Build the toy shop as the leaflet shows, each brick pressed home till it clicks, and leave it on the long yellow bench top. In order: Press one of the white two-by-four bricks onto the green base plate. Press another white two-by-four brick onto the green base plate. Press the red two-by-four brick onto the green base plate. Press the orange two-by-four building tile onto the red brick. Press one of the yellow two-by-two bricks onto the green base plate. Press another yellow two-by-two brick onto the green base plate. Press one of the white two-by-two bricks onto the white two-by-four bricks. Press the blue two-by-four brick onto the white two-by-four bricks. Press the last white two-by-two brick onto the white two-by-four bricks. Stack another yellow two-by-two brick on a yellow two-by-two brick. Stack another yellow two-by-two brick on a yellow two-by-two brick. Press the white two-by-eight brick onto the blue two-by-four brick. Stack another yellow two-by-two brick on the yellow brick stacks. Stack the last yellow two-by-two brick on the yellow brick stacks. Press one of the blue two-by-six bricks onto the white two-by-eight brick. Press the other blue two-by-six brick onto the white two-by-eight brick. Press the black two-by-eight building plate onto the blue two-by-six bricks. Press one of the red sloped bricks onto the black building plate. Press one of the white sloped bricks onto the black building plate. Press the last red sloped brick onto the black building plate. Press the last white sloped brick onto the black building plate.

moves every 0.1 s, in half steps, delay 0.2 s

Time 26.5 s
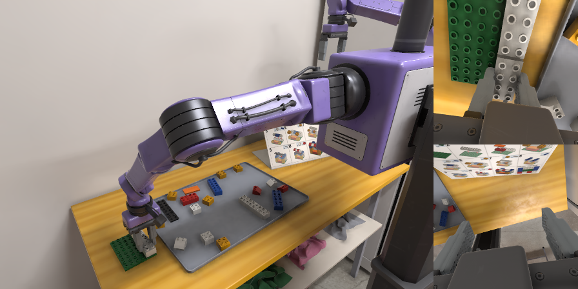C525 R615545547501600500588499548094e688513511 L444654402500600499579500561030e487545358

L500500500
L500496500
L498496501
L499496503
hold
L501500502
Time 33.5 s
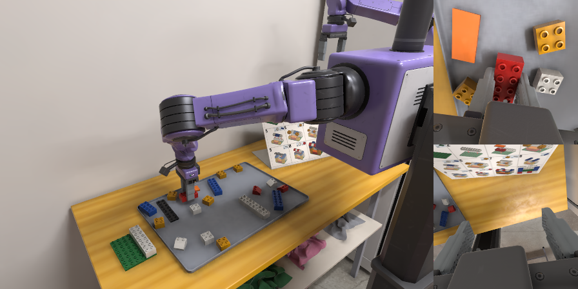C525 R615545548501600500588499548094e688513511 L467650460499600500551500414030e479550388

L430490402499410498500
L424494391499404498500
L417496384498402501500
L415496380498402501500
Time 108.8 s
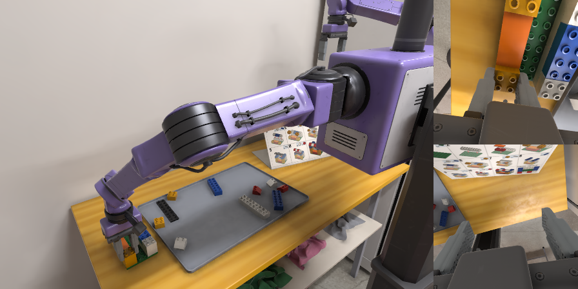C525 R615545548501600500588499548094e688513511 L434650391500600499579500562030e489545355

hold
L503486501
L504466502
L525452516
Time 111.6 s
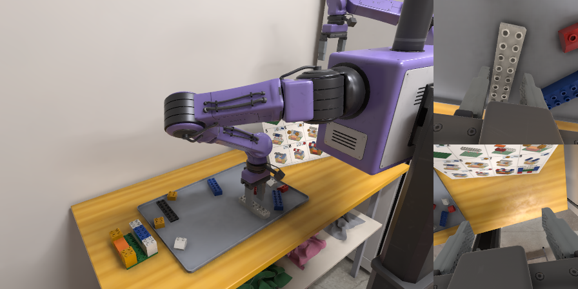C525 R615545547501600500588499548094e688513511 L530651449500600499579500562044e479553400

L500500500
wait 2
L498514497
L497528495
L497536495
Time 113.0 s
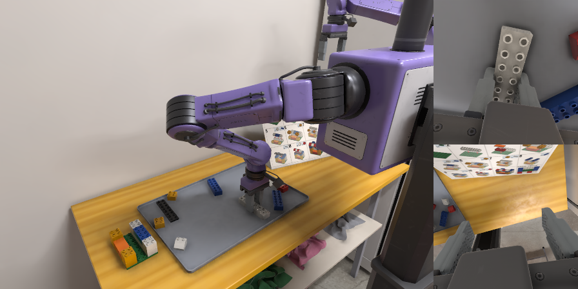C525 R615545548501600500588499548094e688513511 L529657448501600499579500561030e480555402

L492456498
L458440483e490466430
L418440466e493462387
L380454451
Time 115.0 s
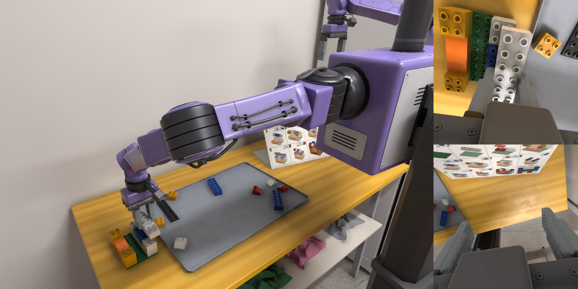C525 R615545547501600500588499548094e688513511 L440643411502600499578499563030e487545359

hold
hold
hold
hold
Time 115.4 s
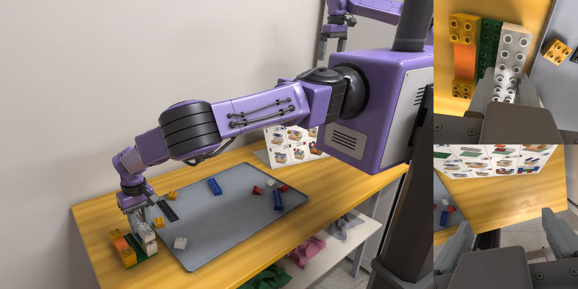C525 R615545547501600500588499548094e688513511 L439644410501600499578500562030e486545359

L502502499
L503502498
L503506498
L503510498
L501512497
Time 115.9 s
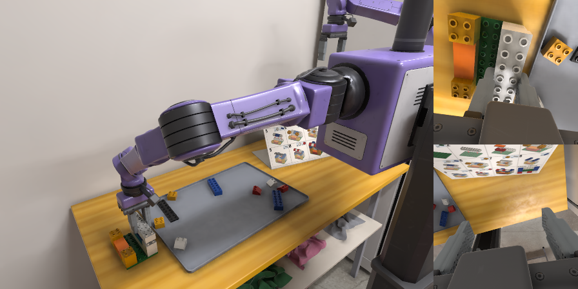C525 R615545548501600500588499548094e688513511 L440644410501600499578500562030e487545359

L500510500
hold
hold
hold
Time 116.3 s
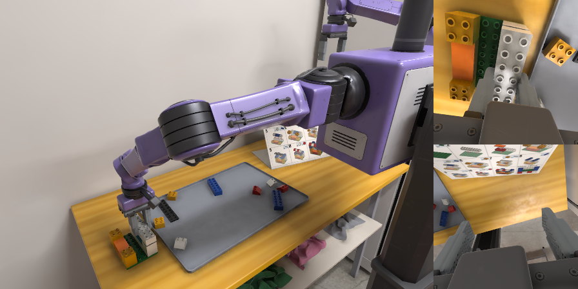C525 R615545547501600500588499548094e688513511 L440646410501600499578500562030e486545360

L500512500
L500522500
L500528500
L500534500
L500540500502500499500
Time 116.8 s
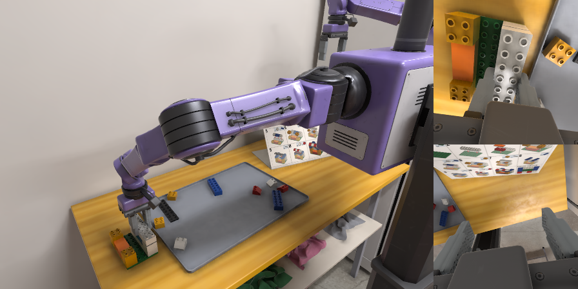C525 R616545547501600500588499548094e688513511 L440646410500600499578501562030e486545361

L499544498504500500500
L501542497504500500500
L501538497504500500500
hold
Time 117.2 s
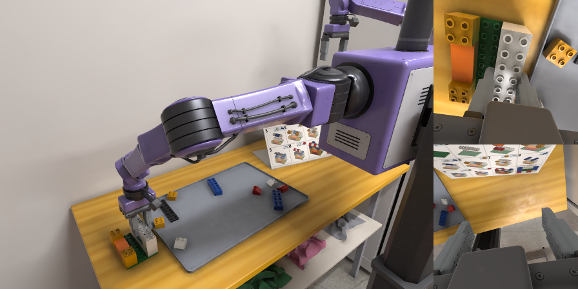C525 R617545547501600500588499548094e688513511 L440647410499600500578501562031e485545361

L499538498502500499500
L499534498494500494500
L499530498491500492500
L499528498491500492500
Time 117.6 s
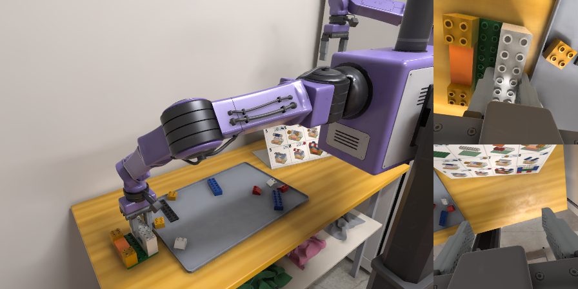C525 R617545547501600500588499548094e688513511 L440648410498600502578500562031e486546360

hold
hold
L499526498
L499514498499502498500
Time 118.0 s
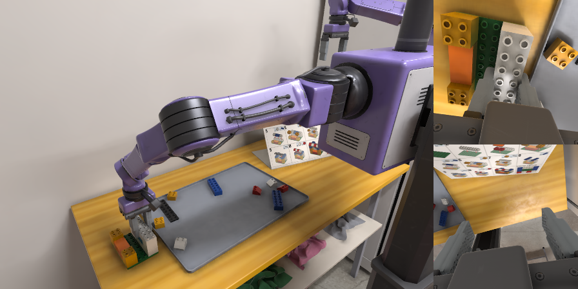C525 R617545547501600500588499548094e688513511 L440648410501600498578501562031e485546363

L499504498503502501500
L499496498
L499492498
L500492500503500501500
hold
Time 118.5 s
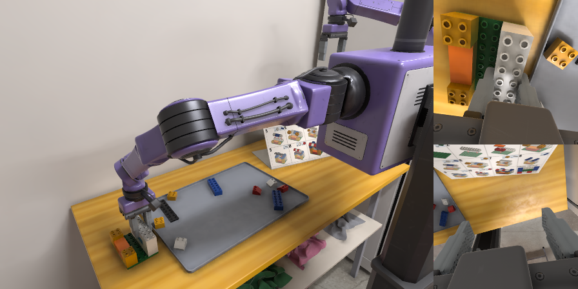C525 R615545548502600500588499548094e688513511 L440648410501600498578500562031e485546361

hold
hold
hold
hold
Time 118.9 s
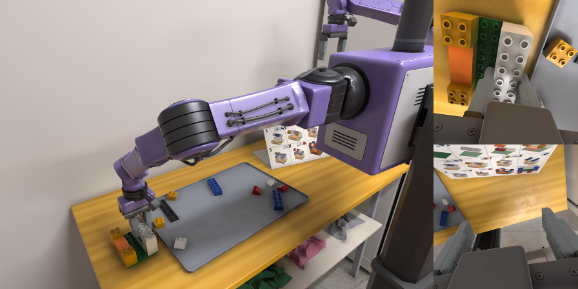C525 R615545547501600500588499548094e688513511 L440647410501600499578500562031e486546361

hold
L502498499500500500514
L502498499500500500510
hold
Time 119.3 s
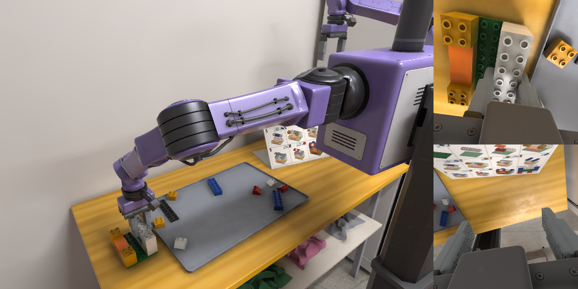C525 R615545547501600500588499548094e688513511 L440648410501600499578500562031e486546361

L500500500
L500496500
L501476502
L505454509500504500500
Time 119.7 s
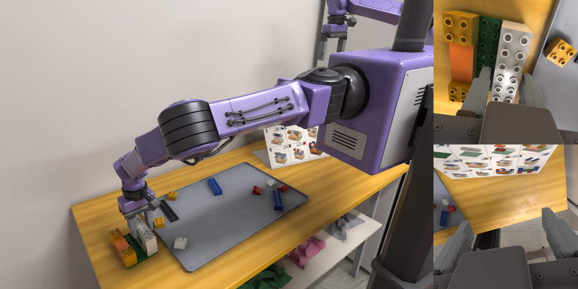C525 R615545548501600500588499548094e688513511 L440647410501600499578500562041e486546360

L519446542500522500500
L536456574500542500505
L547496598500556500500
L545538594500554500500
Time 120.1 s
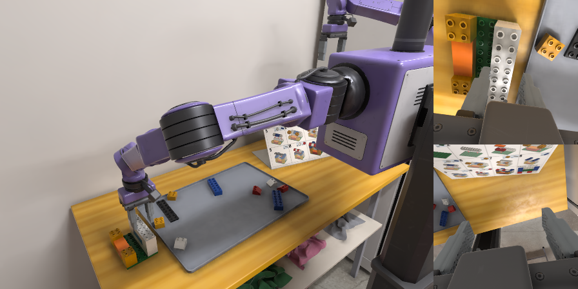C525 R615545547501600500588499548094e688513511 L442639415501600500584500554044e487545358

L533568566500538500497
L518570536500520500500
L506548510
hold
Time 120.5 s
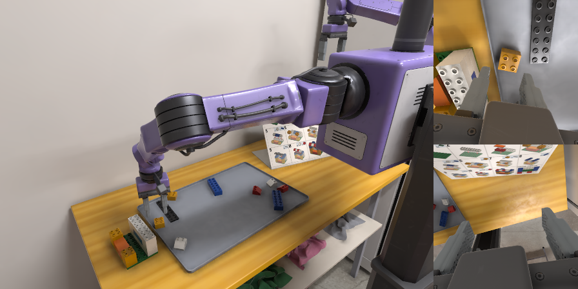C525 R615545548501600500588499548094e688513511 L448647428500600499595500531043e482545370

L501506497
hold
hold
hold
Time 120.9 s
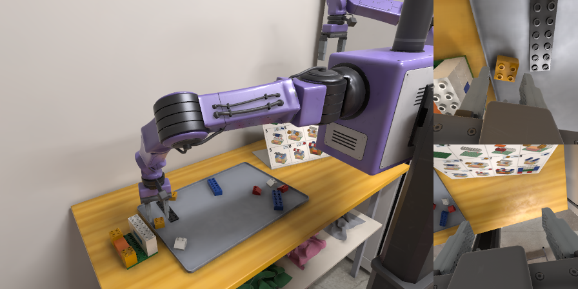C525 R615545547501600500588499548094e688513511 L448650428500600499595500531043e481545372

hold
hold
L498512501
L498524504
L498532504e498512520
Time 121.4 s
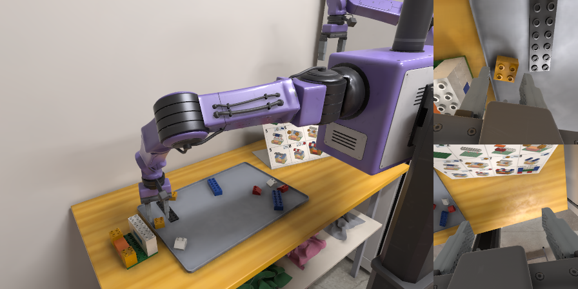C525 R615545547501600500588499548094e688513511 L448650428500600499595500531043e481545372

L499528503
L500518500
L499508498500500500460
L500500500500500500460
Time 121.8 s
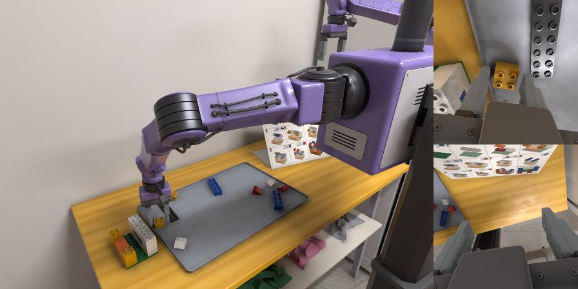C525 R615545548501600500588499548094e688513511 L448655429501600499595500531043e480547376

L500500500500500500460
hold
L500500500
L500500500500500500490
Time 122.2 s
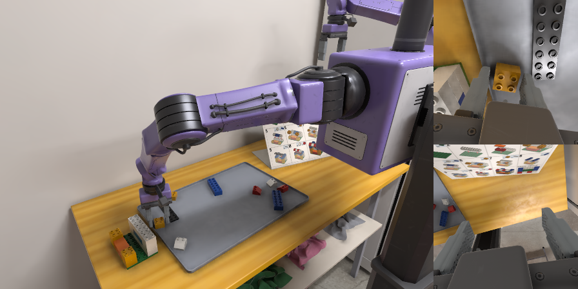C525 R615545547501600500588499548094e688513511 L448656429501600499595500531033e480547376

L500496500500500500490
L500476500500500500490
L499450498
L486414492
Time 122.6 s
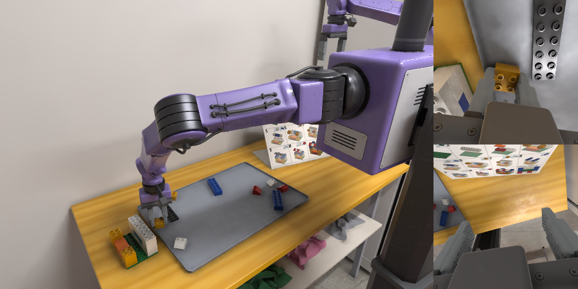C525 R615545548501600500588499548094e688513511 L448655429501600499595500531030e480547375

L467392479500496500500
L433400455500480500500
L400424435499460498500
L379460417499444498500
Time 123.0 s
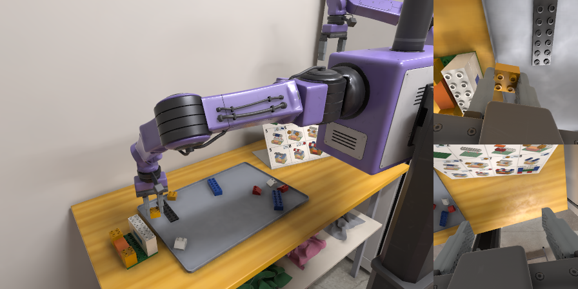C525 R615545548501600500588499548094e688513511 L443639426500600500594500533030e483544366

L376484416499442498500
L401508432498458501500
L430522455
L465522479
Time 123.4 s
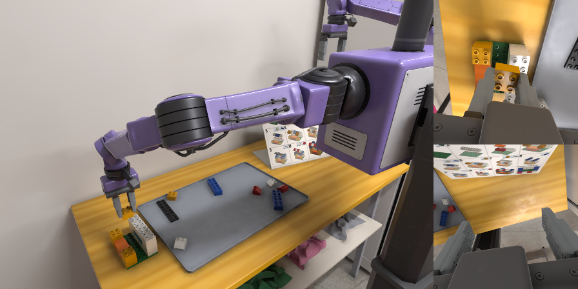C525 R615545547501600500588499548094e688513511 L424635413502600500580499561030e483544367

hold
hold
hold
hold
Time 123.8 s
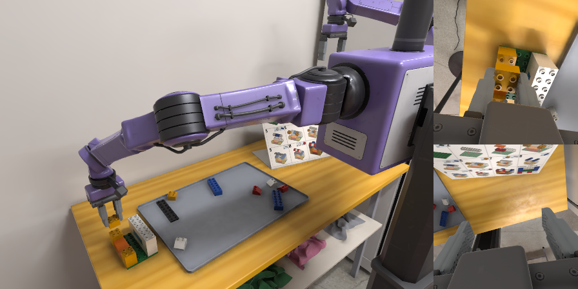C525 R615545548501600500588499548094e688513511 L419637410501600499578500563030e482545371

L502516499
L502530499
L502540499
L500536500
L500526500
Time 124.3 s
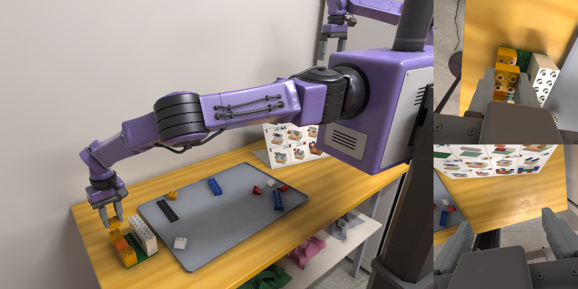C525 R615545547501600500588499548094e688513511 L420640410501600499578500563030e481545373

L500516500
hold
hold
hold
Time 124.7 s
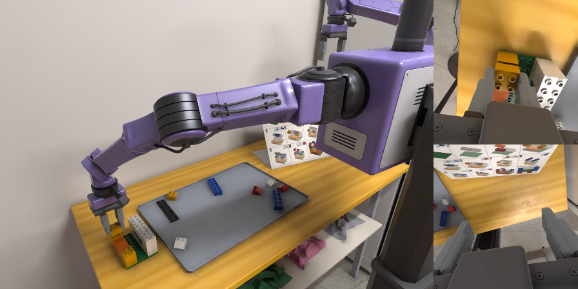C525 R615545548501600500588499548094e688513511 L420645410501600499578500563030e480546375

L502506499
L502512499
L502518499
L502522499
hold
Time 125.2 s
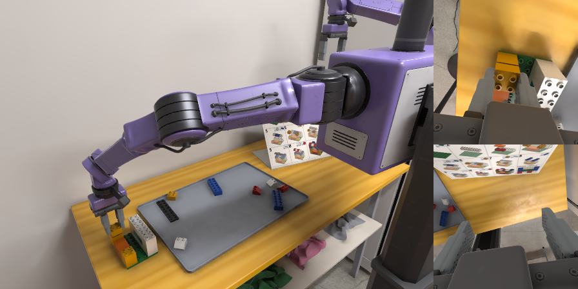C525 R616545547501600500588499548094e688513511 L420645410500600499578500563030e480546376

hold
L501510497
L501504497
L501502497
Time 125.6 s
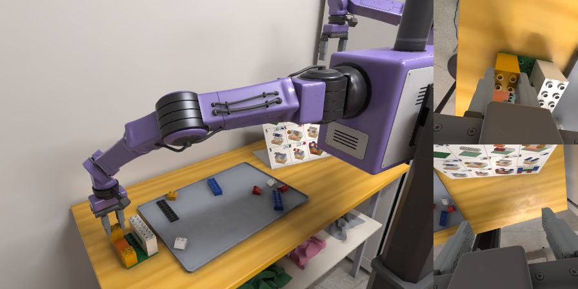C525 R616545548501600500588499548094e688513511 L420646410500600499578500563030e480547376

hold
hold
hold
L500502500500500500515
L500502500500500500510
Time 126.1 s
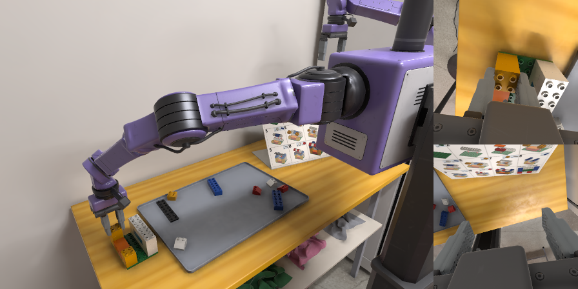C525 R615545548501600500588499548094e688513511 L420646410500600499578500563030e480546375

hold
hold
L502486499
L503466501
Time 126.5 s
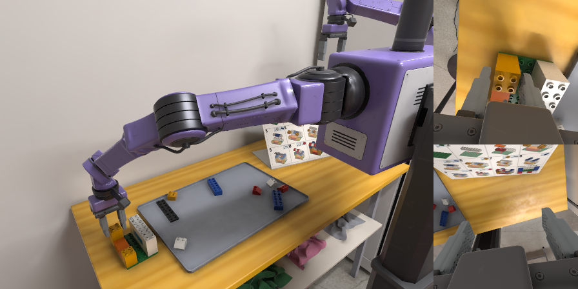C525 R615545547501600500588499548094e688513511 L420646410500600499578500563040e480546375

L515452522500508500500
L537454560500522500500
L558468598499536498500
L572486622499546498500
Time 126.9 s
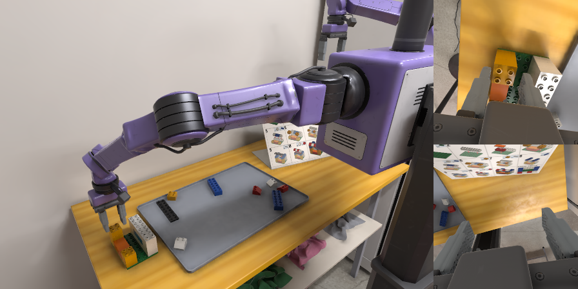C525 R615545547501600500588499548094e688513511 L422640413500600499580500559040e481545372

L578502633499550498504e489498550
L579514634500552500500e487504563
L581522633500552500500e489508573
L583524632502552499500
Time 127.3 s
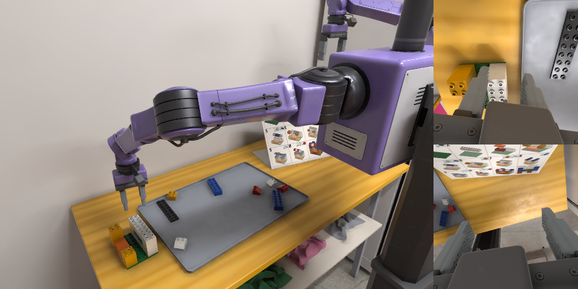C525 R615545548501600500588499548094e688513511 L434639434500600499594500535044e480544379

L581530629502552499500
L578536624502552499500
L564544604500544500503
L544548574
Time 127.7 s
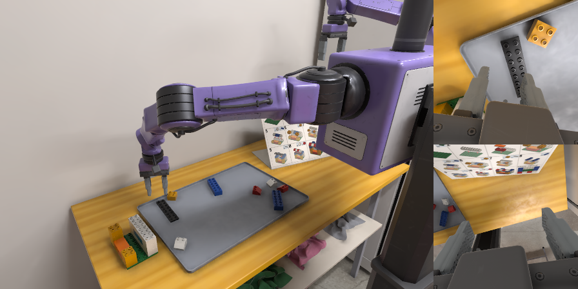C525 R615545547501600500588499548094e688513511 L447644457500600499600500504044e478546394

L526540541500512500496
L512524516
L503508505
hold
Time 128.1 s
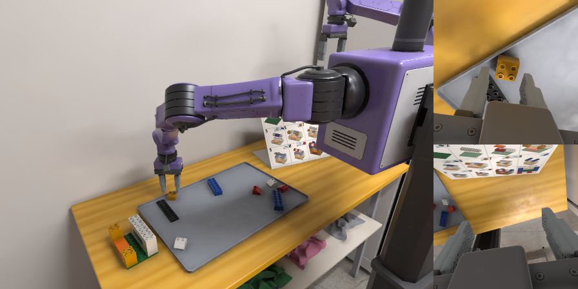C525 R615545548501600500588499548094e688513511 L453651467500600498600500492044e480549405

hold
hold
hold
hold
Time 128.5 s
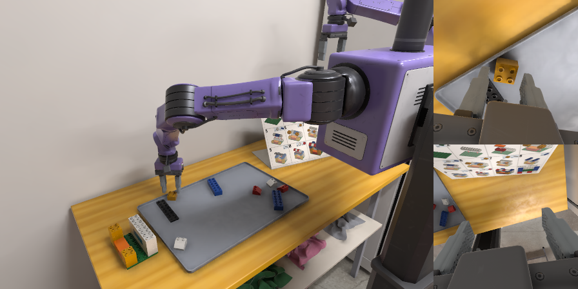C525 R615545548501600500588499548094e688513511 L453651467500600499600500492044e480549405

L501512497
L501522497
L501528497e504518507
L500524500e503520505
L500516500
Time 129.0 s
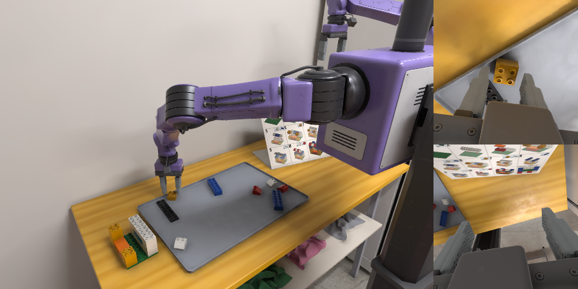C525 R615545547501600500588499548094e688513511 L453653467500600498600500492044e480550406

L501508502501498502460
L500502500501498502460
L500500500500500500460
L500500500500500500490
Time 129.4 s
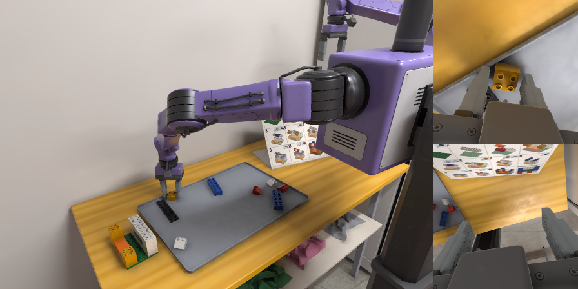C525 R615545548501600500588499548094e688513511 L453656467500600499600500493031e480552406

L500496500500500500490
L500478500500500500490
L498456492500498500500
L492436461500492500500
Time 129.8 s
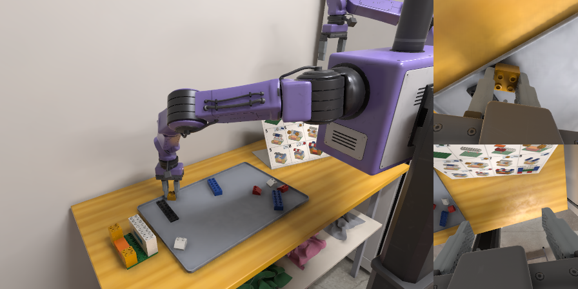C525 R615545548501600500588499548094e688513511 L453656467500600499600500493030e480552405

L482428425500482500500
L472434387500470500500
L466448365499462498500
L464462352499458498500
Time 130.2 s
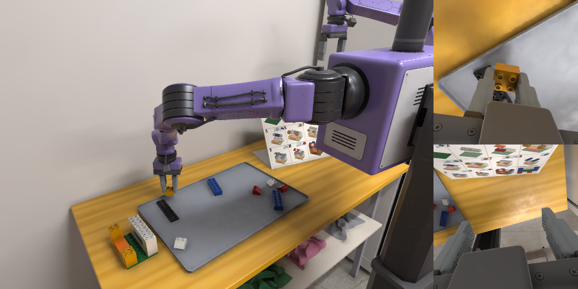C525 R615545548501600500588499548094e688513511 L451645460499600499600501499030e478545392

L462470349499458498500
L463474351499456498500
L463478351499454498500
L462484349499454498500e546510395
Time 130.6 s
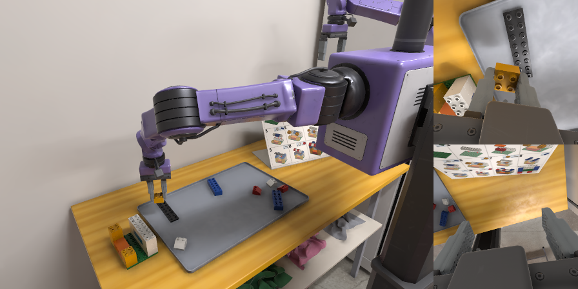C525 R615545547501600500588499548094e688513511 L445638435500600499597500522030e482544369

L459488348500454500500e549508408
L460494350498454501500
L464500361498454501500
L473514393497466499500
